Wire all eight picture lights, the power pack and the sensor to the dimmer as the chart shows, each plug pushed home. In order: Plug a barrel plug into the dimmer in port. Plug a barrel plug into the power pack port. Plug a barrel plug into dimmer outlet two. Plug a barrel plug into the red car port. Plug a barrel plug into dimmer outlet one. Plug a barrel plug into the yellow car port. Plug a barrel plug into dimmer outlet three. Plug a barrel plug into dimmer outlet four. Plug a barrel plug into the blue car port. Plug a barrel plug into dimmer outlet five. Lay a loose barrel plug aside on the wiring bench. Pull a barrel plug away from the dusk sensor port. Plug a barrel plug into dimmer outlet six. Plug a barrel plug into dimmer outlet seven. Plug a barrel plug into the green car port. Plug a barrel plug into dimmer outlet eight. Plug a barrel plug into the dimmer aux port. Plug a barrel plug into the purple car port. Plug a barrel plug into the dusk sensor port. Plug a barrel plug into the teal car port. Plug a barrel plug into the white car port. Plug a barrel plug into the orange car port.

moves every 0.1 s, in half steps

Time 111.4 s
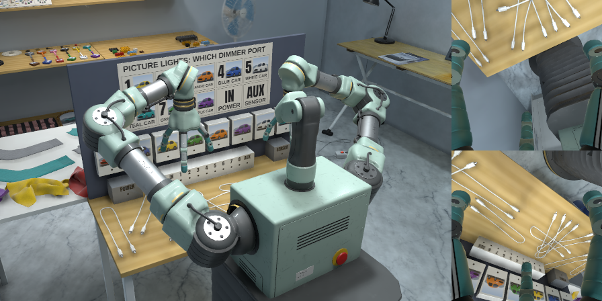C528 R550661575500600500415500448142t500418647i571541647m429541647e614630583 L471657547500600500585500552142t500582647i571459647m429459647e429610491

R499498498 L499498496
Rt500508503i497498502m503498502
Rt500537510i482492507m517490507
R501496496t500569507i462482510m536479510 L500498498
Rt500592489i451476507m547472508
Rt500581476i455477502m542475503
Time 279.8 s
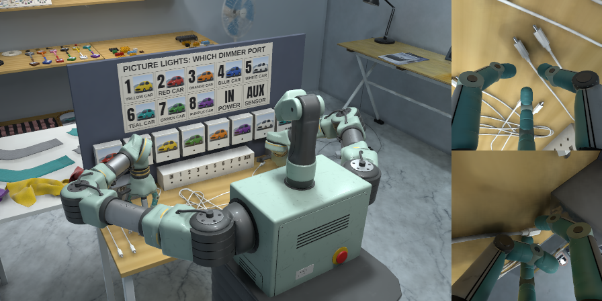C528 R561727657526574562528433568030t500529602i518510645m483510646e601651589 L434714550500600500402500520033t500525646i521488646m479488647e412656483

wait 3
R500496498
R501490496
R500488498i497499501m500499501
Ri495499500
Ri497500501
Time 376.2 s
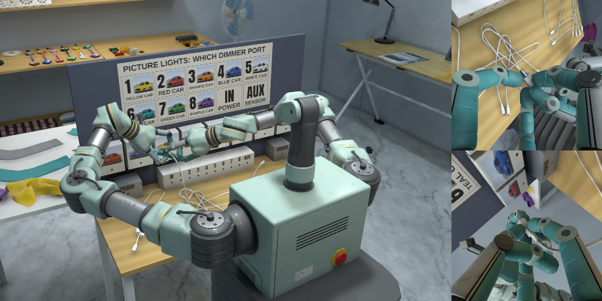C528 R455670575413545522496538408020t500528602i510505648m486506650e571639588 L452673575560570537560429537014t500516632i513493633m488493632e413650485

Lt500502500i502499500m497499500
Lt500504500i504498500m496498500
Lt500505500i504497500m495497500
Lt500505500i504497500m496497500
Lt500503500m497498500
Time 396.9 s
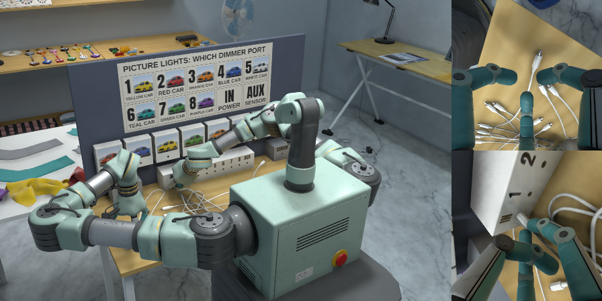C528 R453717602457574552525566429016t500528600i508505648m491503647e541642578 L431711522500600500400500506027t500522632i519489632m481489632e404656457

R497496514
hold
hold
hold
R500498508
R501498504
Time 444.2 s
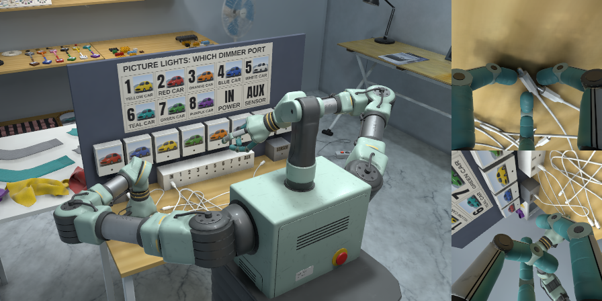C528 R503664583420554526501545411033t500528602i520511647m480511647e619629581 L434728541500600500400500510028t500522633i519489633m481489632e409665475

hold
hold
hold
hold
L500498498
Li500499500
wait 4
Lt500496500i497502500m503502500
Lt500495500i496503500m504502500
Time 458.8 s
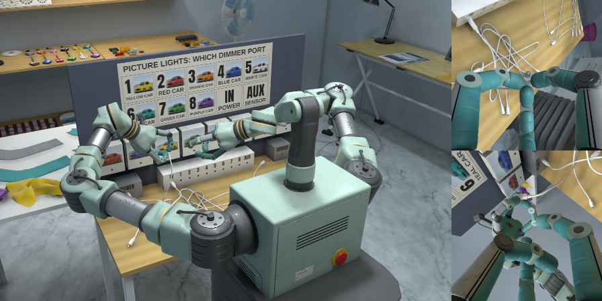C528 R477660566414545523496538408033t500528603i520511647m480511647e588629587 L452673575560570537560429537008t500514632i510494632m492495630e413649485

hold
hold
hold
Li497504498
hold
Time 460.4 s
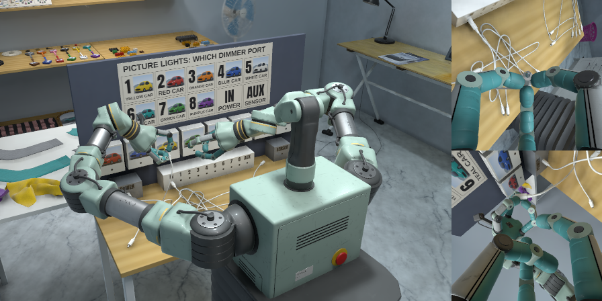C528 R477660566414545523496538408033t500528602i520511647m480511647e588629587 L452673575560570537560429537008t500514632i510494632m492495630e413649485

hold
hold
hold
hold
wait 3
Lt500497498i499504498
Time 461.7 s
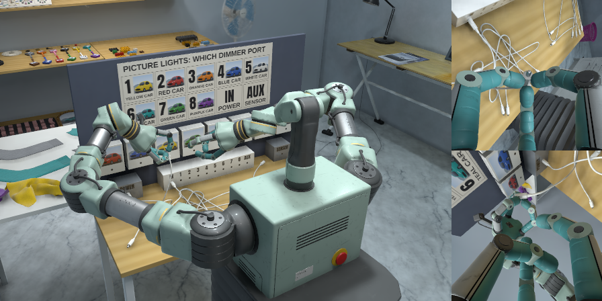C528 R477660566414545523496538408033t500528602i520511647m480511647e588629587 L452673575560570537560429537008t500514632i511494632m492495630e413649485

hold
hold
hold
hold
hold
hold
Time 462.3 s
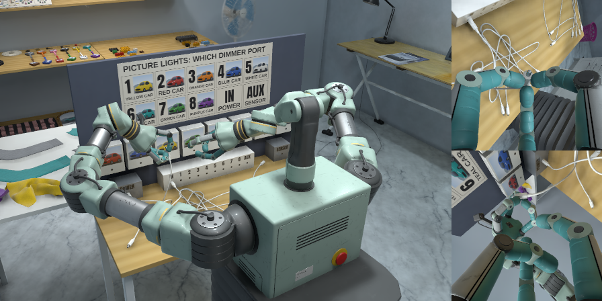C528 R477660566414545523496538408033t500528603i520511647m480511647e588629587 L452673575560570537560429537008t500514632i511494632m492495630e413649485

hold
hold
hold
hold
hold
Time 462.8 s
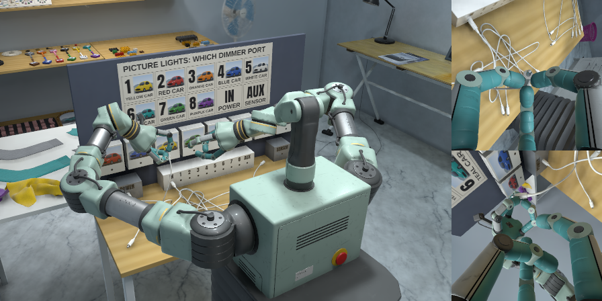C528 R477660566414545523496538408033t500528603i520511647m480511647e588629587 L452673575560570537560429537008t500514632i511494632m492495630e413649485

hold
hold
hold
hold
hold
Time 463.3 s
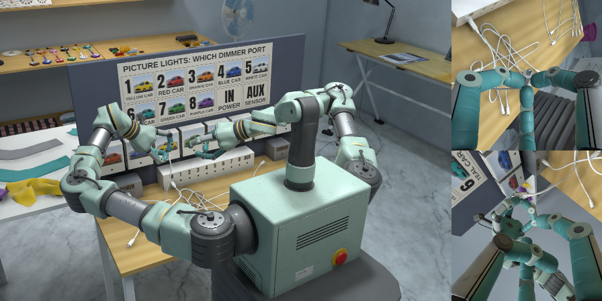C528 R477660566414545523496538408033t500528602i520511647m480511647e588629587 L452673575560570537560429537008t500514632i511495632m492495630e413649485

hold
Lt500496498i496503498m501501500
hold
hold
Li497500499m502501500
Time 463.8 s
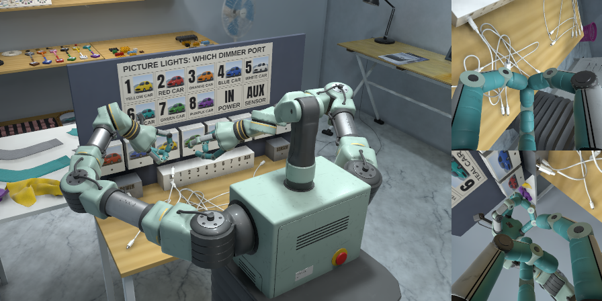C528 R477660566414545523496538408033t500528602i520511647m480511647e588629587 L452673575560570537560429537003t500510630i508497630m492496630e413649485

Lt500499500i497500499
Lt500498502i497500502m501500503
Lm502501502
Lt500497502i497501502m502501502
Lt500495500m504502500
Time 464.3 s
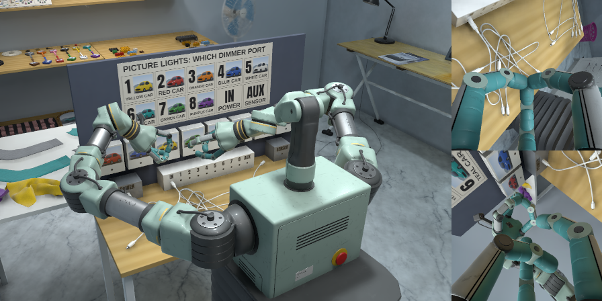C528 R477660566414545523496538408033t500528603i520511647m480511647e588629587 L452673575560570537560429537000t500509633i507497633m493496633e413649485

Lt500499499i498501498m501501499
Lt500496498i494503496m505503497
Lt500495496i493504494m506504495
Lt500495497i493504495
hold
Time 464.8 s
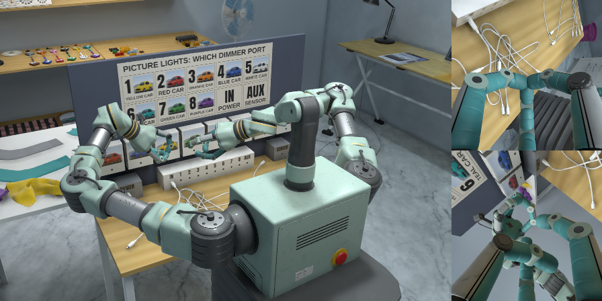C528 R477660566414545523496538408033t500528603i520511647m480511647e588629587 L452673575560570537560429537000t500508633i506496633m494497633e413649485

hold
hold
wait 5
L490492490497494503500t500496497
L478484481496484507500t500502498i500500497m500500498
L464476469493474511500t500510499i508495499m492495499
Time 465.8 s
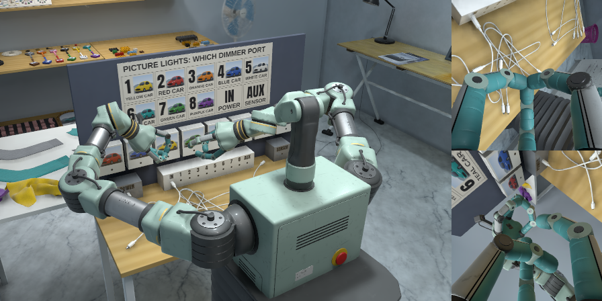C528 R477660566414545523496538408033t500528603i520511647m480511647e588629587 L450672574558572538560431540000t500508633i506496633m494497633e412648483

L458474461491468514500t500514501i513493499m487492500
L455476457489464514500t500512501
R500498498 L455478457487464513500t500506500
R497504497501502494500e482486496 L457482457487464513500
R491510496505506487500 L458484460485464511500
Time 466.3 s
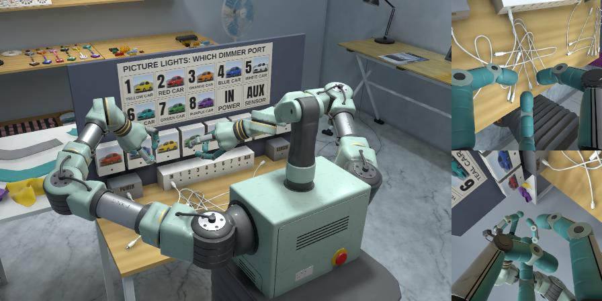C528 R477661566414546523496538408033t500528603i520511647m480511647e588628587 L440668566539581545552441561027t500522633i519490632m481489633e408641472

R485518492507510479500 L462486460485462511500
R481526492508512473500 L464490461486462509500
R481530494509514471500 L468492462486462509500
R481534495509516469500 L470494462484464509500
R482536496507516469500 L475494467484464507500
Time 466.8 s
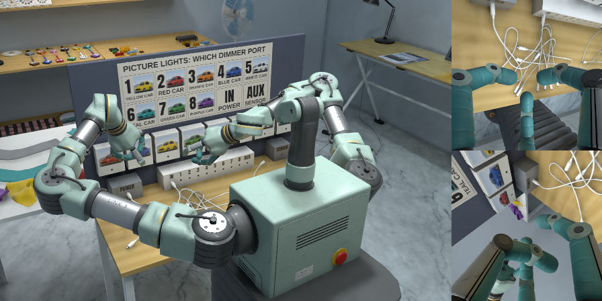C528 R472667565427560533495544411033t500528602i520511647m480511647e573619583 L430666557519588544535452580028t500522632i519489632m481489633e407636465

R484540498505516470500e423468470 L480494471484462507500
R485542503503518470500 L484494472485462505500
R487544503501518469500 L490498473485462505500
R487546505501518469500 L491498475485462503500
R487550505499518471500 L493504478485462503500
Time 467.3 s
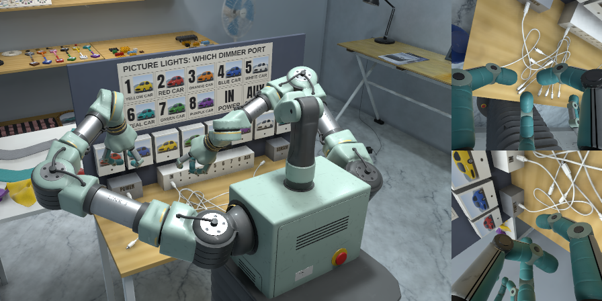C528 R469678566449574544495548412033t500528602i520511647m480511647e556613576 L426666550505593536510463592028t500522632i519489632m481489633e407631463

R488554507499518471500 L495506478485462501500
R490556510496520472500 L497512477485462501500
R489558512496520472500 L498516475486462499500
R489562512496520472500 L498520473486462499500
R489564512494520474500 L500524473486462497500
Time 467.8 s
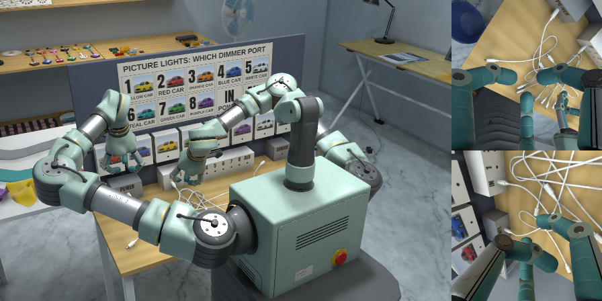C528 R466692568473584547492547412033t500528603i520511647m480511647e541617570 L424670545496597526482474595028t500522632i519489632m481489633e408629464

R491566512494522474500 L500528473486462497500
R494566517493522476500 L502534474486460497500
R497568520493520478500 L502536472487460495500
R501568523492518482500 L505540470489462495500
R505566522491518484500 L505542470489462493500
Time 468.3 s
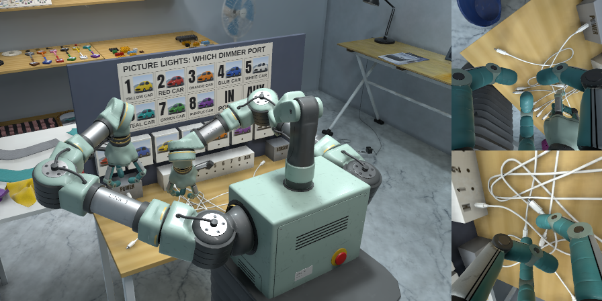C528 R465708572498589545487544411033t500528603i520511647m480511647e529628566 L424678538493599514453484587028t500522632i519489632m481489633e407631464

R508558520493516486500 L507546471489462493500
R509546516496512489500 L507548471491460494500
R506528510497506493500 L509552469491460494500
L509554469492460492500
L512556468492462492500
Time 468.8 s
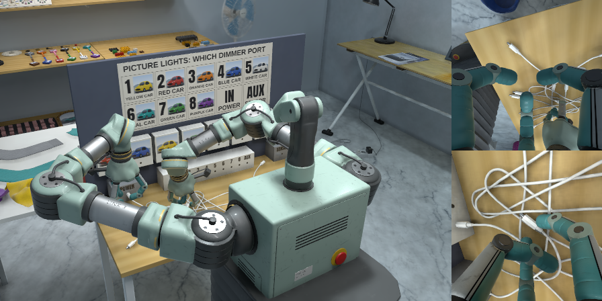C528 R466718576509591541483542411033t500528602i520511647m480511647e525636565 L425690532495600505428493569028t500522632i519489632m481489633e406638462

L512558468494462492500
L513554472496466493500
L511544478495472495500
L509526488497484497500
hold
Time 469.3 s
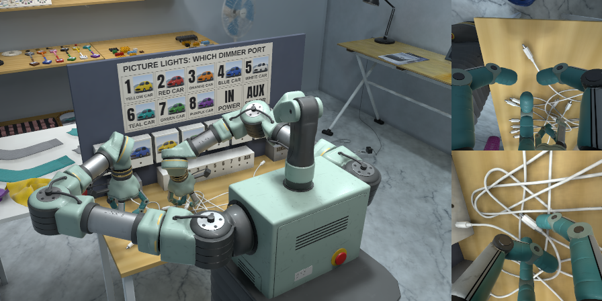C528 R466718576508591541483542411033t500528603i520511647m480511647e525636565 L427701526500600500413500549028t500522632i519489632m481489633e404646460

hold
L502496499
hold
R502498499
R502504499
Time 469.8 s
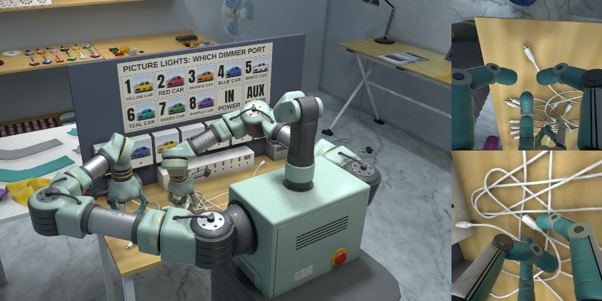C528 R466718576508591541483542411033t500528603i520511647m480511647e525636565 L427702526500600500413500549028t500522632i519489632m481489633e404646459

R502512500
R502518500
R501520502
R503520503
R503520503
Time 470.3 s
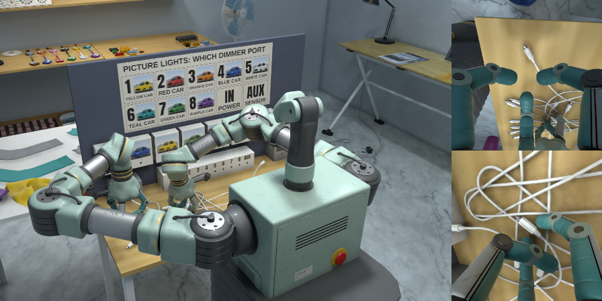C528 R466722576508591541483542411033t500528602i519511647m480511647e524639565 L427702526500600500413500549028t500522632i519489632m481489633e404646459

R504512501
hold
hold
hold
hold
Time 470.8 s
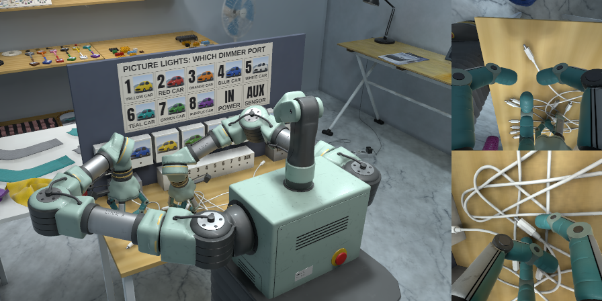C528 R466723576509591541483542411033t500528602i519510647m480511647e524640565 L427702526500600500413500549028t500522632i519489632m481489633e404646459

hold
hold
hold
Ri495498501m505498501
hold
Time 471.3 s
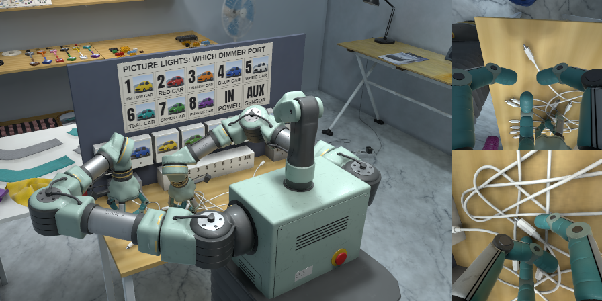C528 R466723576509591541483542411030t500528603i518509647m481510647e524640565 L427702526500600500413500549028t500522632i519489632m481489633e404646459

Ri495498501
R502500500i495498501m505498501
Ri495498500m505497500
Ri494497499m505497500
Ri494497498m505497500
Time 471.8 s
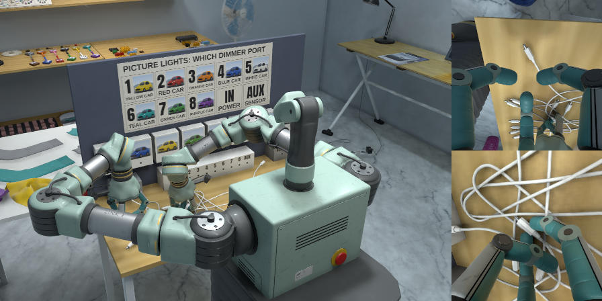C528 R466724576508591541483542411022t500528603i512505648m487507648e524640565 L427702526500600500413500549028t500522632i519489632m481489633e404646459

Ri492498498m505498500
Ri491499498m506498500
Ri490501498m507498499
Ri487501496
Ri485501494
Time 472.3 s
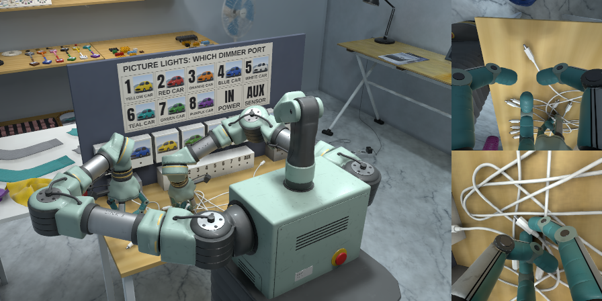C528 R466723576508591541483542411020t500528603i510505649m487506650e524640565 L427702526500600500413500549028t500522632i519489632m481489633e404646459

Rt500500497i486501494
Ri486501494m506499498
hold
hold
hold
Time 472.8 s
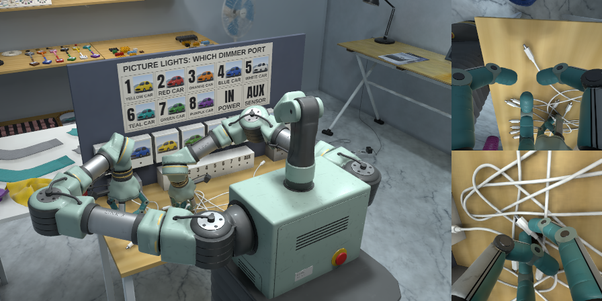C528 R466723576508591541483542411020t500528600i509506648m486505650e524640565 L427702526500600500413500549028t500522632i519489632m481489633e404646460

R503496497
R501490494
R501482494
R501474496500498500500t500499499i499497498
R502468499500494500500t500499498i500494497
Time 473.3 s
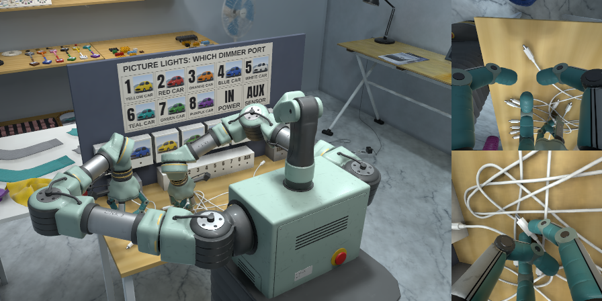C528 R466720575508591541483542411020t500528599i509505648m485506651e524639565 L427702526500600500413500549028t500522632i519489632m481489633e404646459

R504468501500490500500i501493498
R507470504500486502500i497494497m507499498
R507470504500484502500i492497496m505499498
R509474506500486500500t500500502i488501496
R507478504500488500500
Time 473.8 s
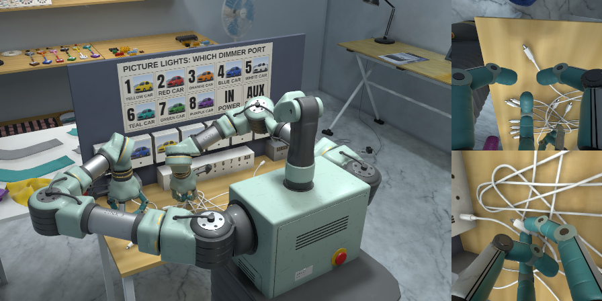C528 R467715576503591542493542410018t500527599i508500646m486506651e528633566 L427702526500600500413500549028t500522632i519489632m481489633e404646459

hold
Rt500501502i499505501
Ri500508502
Rt500500498i501511503m506499498
Rt500499498i499510502
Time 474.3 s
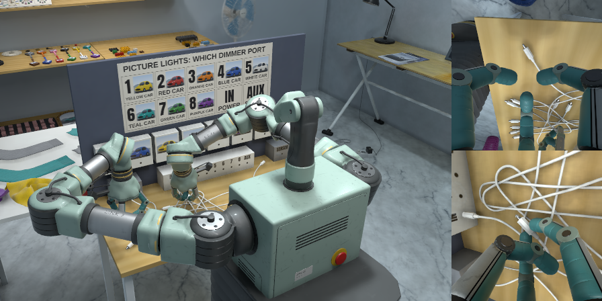C528 R467714577502591542495542409022t500528600i510509649m486507651e529632567 L427702526500600500413500549028t500522632i519489632m481489633e404646459

Ri495505499
Rt500500499i492497496
hold
hold
hold
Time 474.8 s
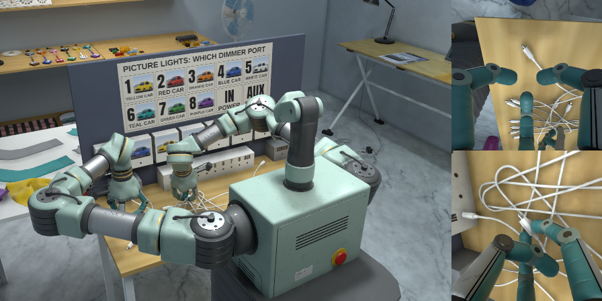C528 R467714577502591542495542409022t500527598i509509648m485506651e529632567 L427702526500600500413500549028t500522632i519489632m481489633e404646459

hold
R510496509
R519494517502502500500
R528494529502504500500
R534496532502506500500
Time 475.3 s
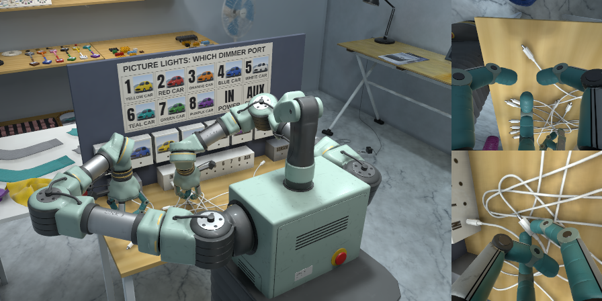C528 R470713580503591542493543410022t500527598i509509648m485506651e531632569 L427702526500600500413500549028t500522632i519489632m481489633e404646459

R539496538502506500500
R539494538502504500500
R536494539502504499500
R534494541502502499500
R534496541
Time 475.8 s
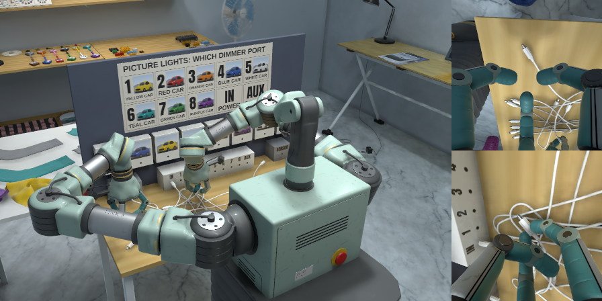C528 R477713589505590544491544411022t500527598i509509648m485506651e538631573 L427702526500600500413500549028t500522632i519489632m481489633e404646459

R536496541504500501500
R536498541504498501500
R536498541504494501500
R532498538501486502500
R529498535501478502500e545498521
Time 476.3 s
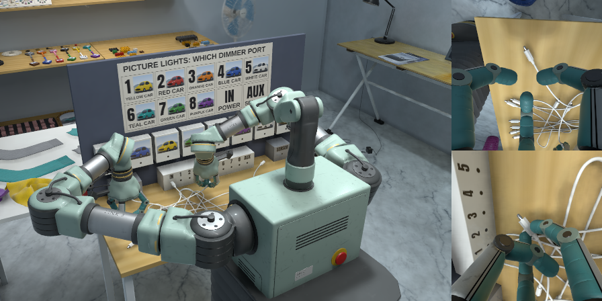C528 R484713599502589546495546411022t500527598i508509648m485506651e546630578 L427702526500600500413500549028t500522632i519489632m481489633e404646459

R524500530501472502500
R519500525501470502500
R514500520501470504500
R510498517501472504500
R506498512501480504500
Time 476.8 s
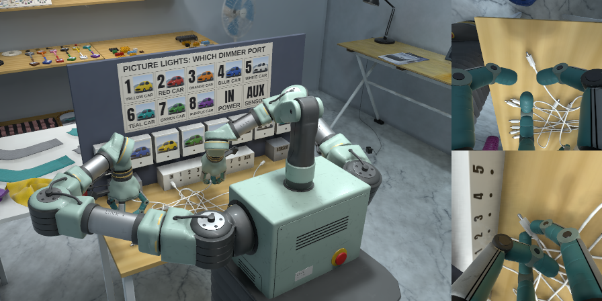C528 R487713604489588546514547413022t500527598i508509648m485506651e556630582 L427702526500600500413500549028t500522632i519489632m481489633e404646459

R503498505
hold
hold
R500498500500490500500
R497500503501480502500
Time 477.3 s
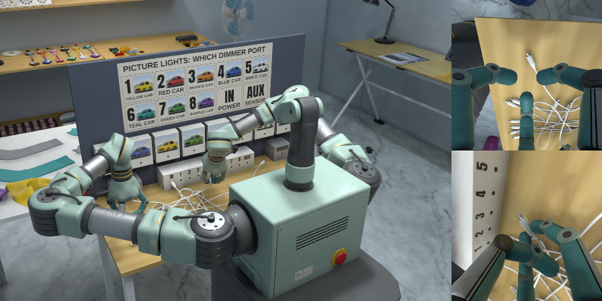C528 R486713605486588545519547414022t500527598i508509648m485506651e558630583 L427702526500600500413500549028t500522632i519489632m481489633e404646459

R495500505501472504500
R495500505501470504500
R493500503503468505500
R491500502503470505500
R490500500503470505500
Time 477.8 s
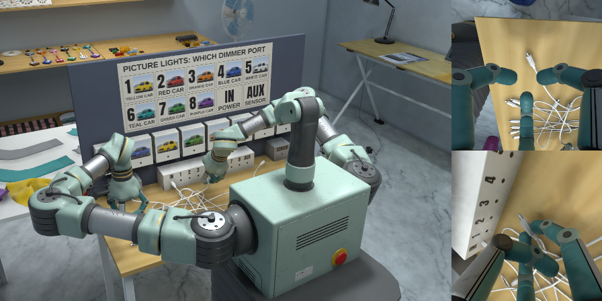C528 R484714605473587542536549421022t500527598i508509648m485506651e563633585 L427702526500600500413500549028t500522632i519489632m481489633e404646459

R490500500501470504500
R488502499501470504500
R486504499501470504500e509512504
R480504499501470504500
R475506502501472504500
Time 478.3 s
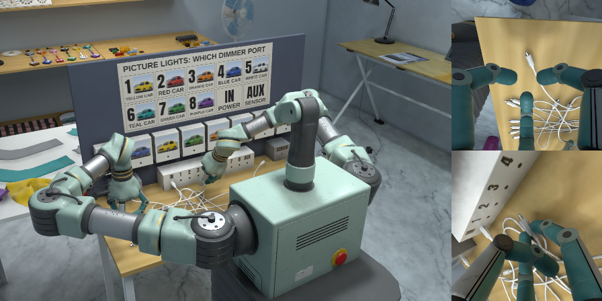C528 R479715605461586535552551432022t500527598i508509648m485506651e566635586 L427702526500600500413500549028t500522632i519489632m481489633e404647459

R467510509501480504500
R463512516501488502500
R467512519
R474510516
R488504509
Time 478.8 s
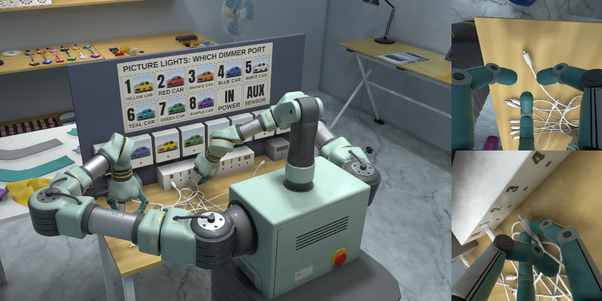C528 R472718609458585532557552436021t500527598i508509648m485506651e562639586 L427702526500600500413500549028t500522632i519489632m481489633e404647459

hold
R502496500
hold
R502498499
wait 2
R499496504495500495500
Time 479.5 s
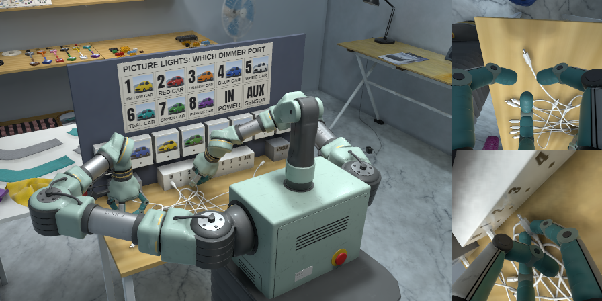C528 R471718609458585532557552436021t500527598i508509648m485506651e561640586 L427702526500600500413500549028t500522632i519489632m481489633e404647459

R496494509492500492500
R493490513488498489500
R491490510488498489500
hold
R500494502495500497500
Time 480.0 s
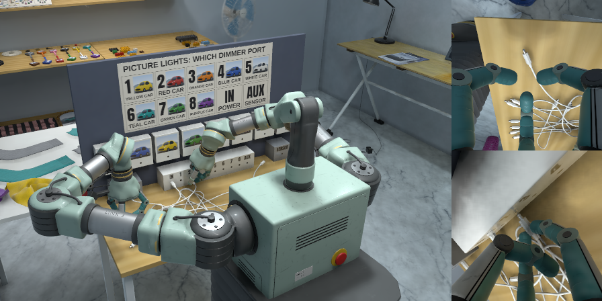C528 R469718611464590525561543433022t500527598i508509648m485506651e556640584 L427702526500600500413500549028t500522632i519489632m481489633e404647459

hold
hold
hold
R502498500
R500498502
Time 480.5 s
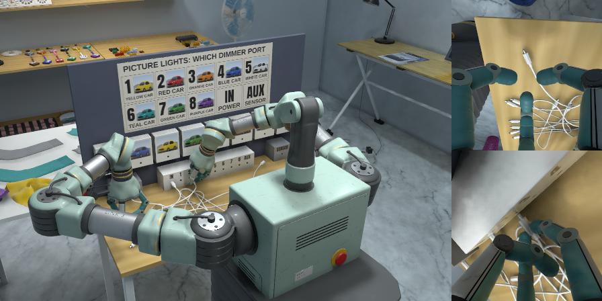C528 R470717612465590524561542433021t500527598i508509648m485506651e556640584 L427702526500600500413500549028t500522632i519489632m481489633e404647459

R499498504
R499498504
R501496504
R501496504
R503496505
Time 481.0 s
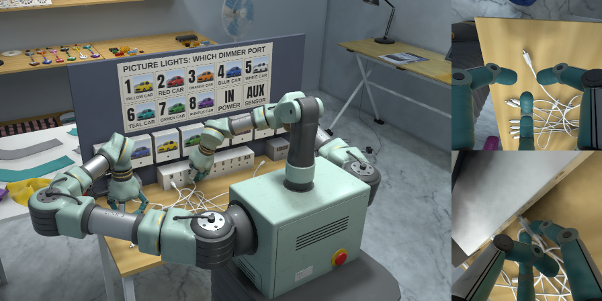C528 R469717613465590524561542433022t500527598i508510648m485507651e555641584 L427702526500600500413500549028t500522632i519489632m481489633e404647459

R503498507
R502498509
R502496509
hold
Rt500500502
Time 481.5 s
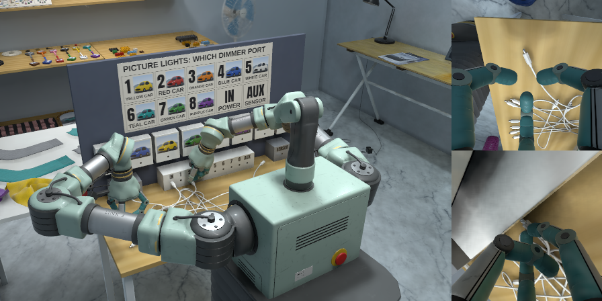C528 R469717614465590524561542433017t500527598i503508646m488507650e555641584 L427702526500600500413500549028t500522632i519489632m481489633e404647459

Rm503500499
R504498499m504500499
hold
Rt500501502
Rt500501501
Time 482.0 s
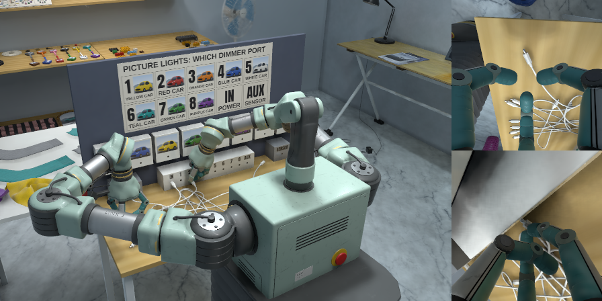C528 R469717614464590524561542433017t500528601i503508646m489507650e555641584 L427702526500600500413500549028t500522632i519489632m481489633e404647459

Rt500500498m504499499
Rt500499498i507498500m494503500
Rm495503500
Rt500499499i507499500
Ri505502499m495503500
